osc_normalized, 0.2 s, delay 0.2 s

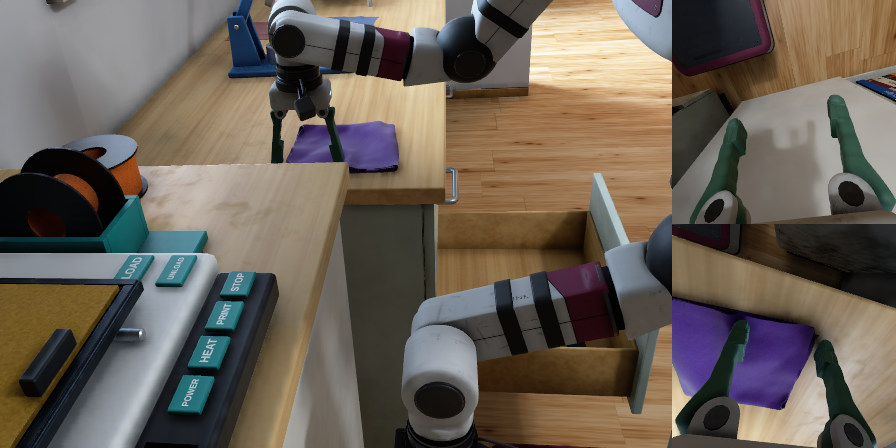R 494 -272 780, 2 0 -100, 100 1 2, 82. L 284 212 592, 0 0 -100, 0 100 0, 100. Camera 276 648 1239, 17 -83 -53, -99 -14 -9

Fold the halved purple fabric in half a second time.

[0.001, -0.040, 0.130, -0.012, -0.035, -0.007, -0.64, 0.000, 0.000, 0.000, 0.000, 0.000, 0.000, -1.00]
